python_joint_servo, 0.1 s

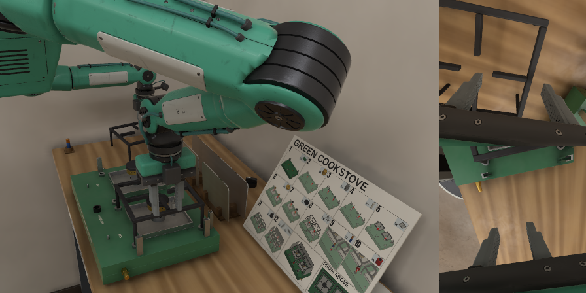R joints 74 51 -124 135 -133 68 -170, 302 -211 232, 0 0 -100, 100 -5 0, 40. L joints 7 35 -6 83 36 -88 8, 503 482 115, 0 0 -100, 11 -99 0, 88. Torso joints 935. Base. Camera 32 -901 717, 45 79 -42, 87 -48 3
right.servo_j([1.300, 0.883, -2.166, 2.365, -2.318, 1.182, -2.969])
right.gripper.move(0.040)
left.servo_j([0.126, 0.615, -0.109, 1.456, 0.626, -1.541, 0.133])
left.gripper.move(0.088)
torso.move(0.935)
base.move(0.000, 0.000, 0.000)

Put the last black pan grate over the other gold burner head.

right.servo_j([1.303, 0.891, -2.171, 2.369, -2.321, 1.180, -2.982])
left.servo_j([0.127, 0.614, -0.110, 1.455, 0.625, -1.539, 0.133])
